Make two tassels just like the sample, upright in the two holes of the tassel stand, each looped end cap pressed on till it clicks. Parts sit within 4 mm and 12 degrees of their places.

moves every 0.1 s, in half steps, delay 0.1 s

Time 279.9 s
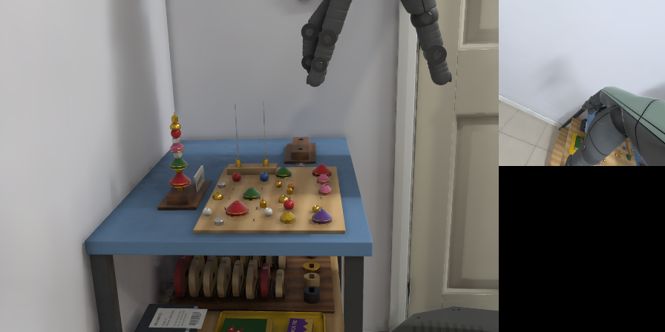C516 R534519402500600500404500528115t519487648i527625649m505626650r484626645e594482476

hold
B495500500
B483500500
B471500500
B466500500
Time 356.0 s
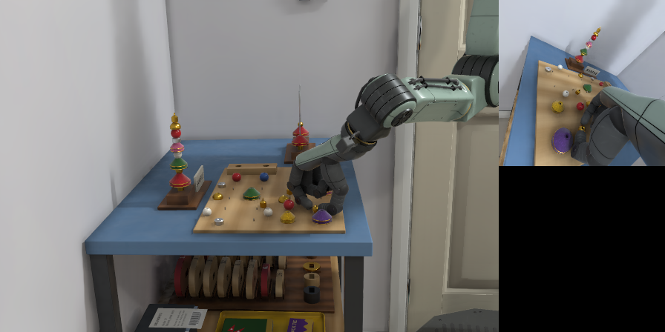C516 R527595489495600505431493572005t523539629i524573631m508552589r487548580e615542527

Ri500495500
Rt500503500i501495500
Rt500500499i500499499
Rt501502498i501498498m500500498r500500498
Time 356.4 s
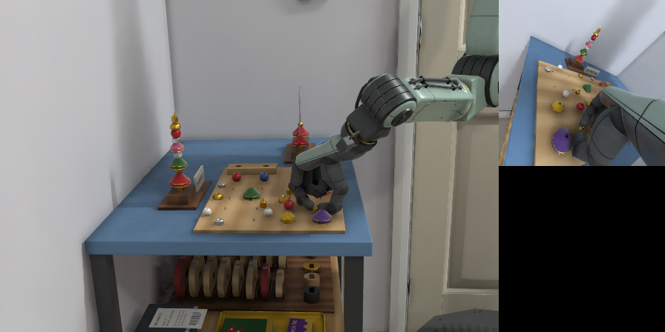C516 R527595489495600505431493572001t522540630i525568631m508552589r487548580e615542527

Rt501503497i500497497m500500496r500500496
Rt501505498i501496498
Rt500504499m500500496r500500496
R500498500t500503499i500497499m500500496r500500497
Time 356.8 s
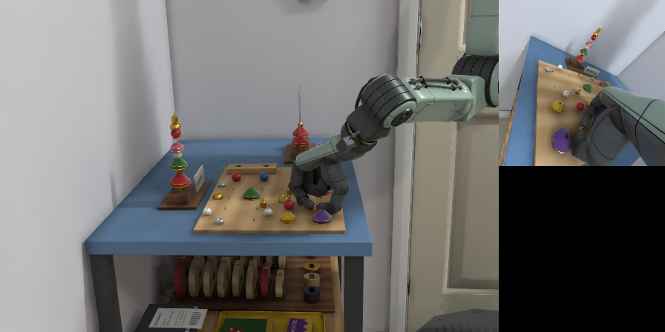C516 R527595489495600505431493572001t523540628i525568630m508552585r487548576e615542527

R500494500t500502500m500500496r500500497
R500486500r500501498
R498474500
R498464500t500502499i500498499
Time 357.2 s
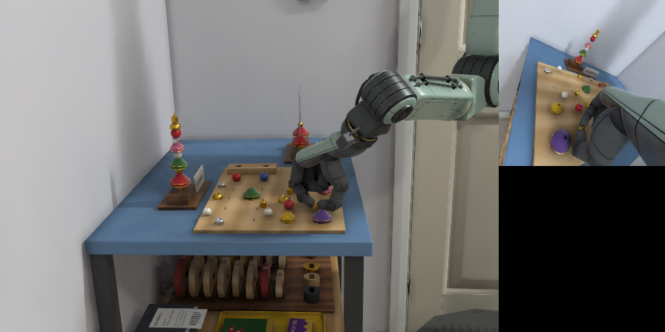C516 R527593489495600505431493572001t522540629i524568631m508552581r487549572e615542527

R500462500
R502468500
R500480498
R500494500m500500501r500500501
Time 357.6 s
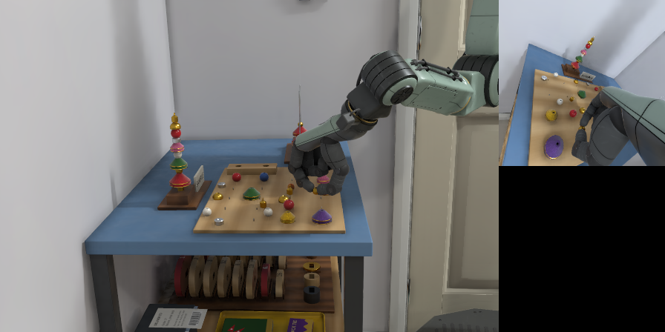C516 R527586489495600505431493572001t522540629i524568631m508552581r487549572e615542527

R500500500
hold
R500498502
R500494515
R502486533
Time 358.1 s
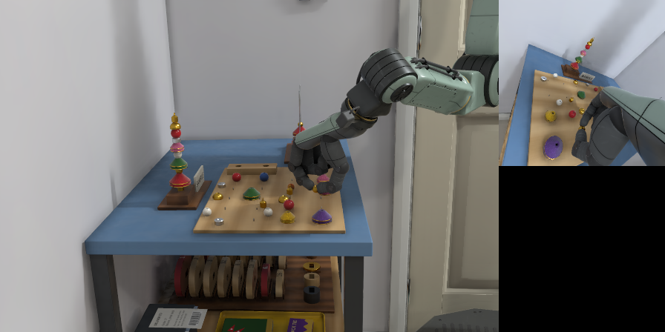C516 R526585489495600505431493572001t522540629i524568631m508552582r487549573e614542526

R502478558
R501468579500498500500
R503464592
R506462597502498500500
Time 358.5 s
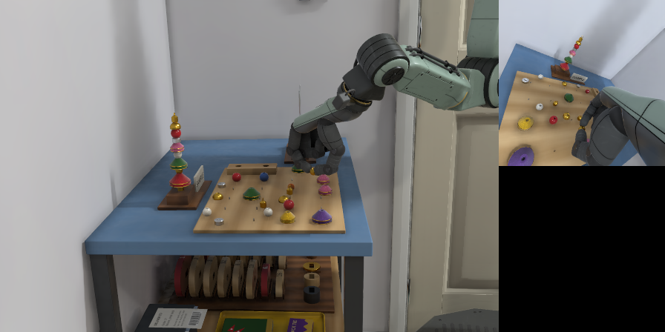C516 R527580501495600504430494571001t522540629i524568631m508552582r487549573e618543533

R506462599502496500500t500503499i501496499r500500499
R504462598m500501499
R501462599502498500500t500504499i501495498m500501498r500501498
R501462599502498500500t500505498m500501497r500501498
